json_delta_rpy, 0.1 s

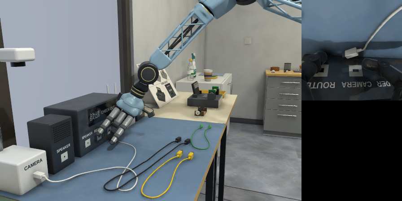R 853 -321 33, 48 1 -88, 14 99 9, 69, tips 0 -63 176, 30 124 158, 0 29 159, -30 124 157. Camera 603 678 382, 11 -97 -21, -99 -11 -1

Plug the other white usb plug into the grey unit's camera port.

{"arm": {"grip": 0.43}}
